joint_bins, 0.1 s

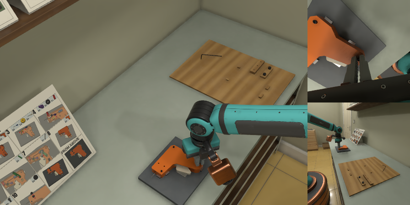R joints -34 -10 121 -1 69 -131, 446 262 53, 0 -1 -100, -25 -97 1, 6. Camera -66 717 1060, 60 -34 -73, -53 -85 -4

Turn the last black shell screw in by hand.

128 128 128 128 128 155 7
